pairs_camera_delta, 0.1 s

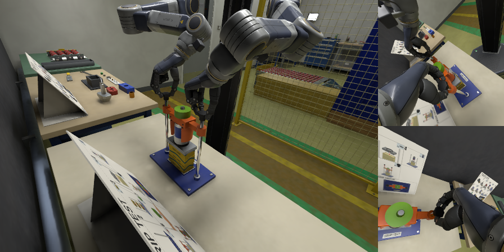R -83 -119 634, -4 86 51, -97 8 -22, 25, tips 14 26 124, 25 65 125, 6 66 125, -10 43 56, -22 42 51. L 42 -39 515, -5 86 51, 54 46 -71, 25, tips 15 -26 124, 24 -66 125, 6 -66 125, -10 -43 56, -22 -42 51. Base. Camera 517, 5 -86 -51

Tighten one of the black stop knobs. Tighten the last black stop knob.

R: position x=+0 y=+0 z=-1 rotation rx=+0.2 ry=+0.9 rz=+0.1 grip=+2 thumb thumb_x=+1 thumb_y=-2 thumb_z=+0 index index_x=+0 index_y=+2 index_z=+0 middle middle_x=+1 middle_y=+2 middle_z=+0 ring ring_x=+0 ring_y=+0 ring_z=+0 little little_x=+1 little_y=-1 little_z=+1 | L: position x=+1 y=+0 z=-1 rotation rx=+0.0 ry=+1.0 rz=+0.4 grip=+2 thumb thumb_x=+0 thumb_y=+2 thumb_z=+0 index index_x=+0 index_y=-2 index_z=+0 middle middle_x=+0 middle_y=-2 middle_z=+0 ring ring_x=+0 ring_y=+0 ring_z=+0 little little_x=+0 little_y=+0 little_z=+0 | base forward=+0 left=+0 turn_left=+0.0
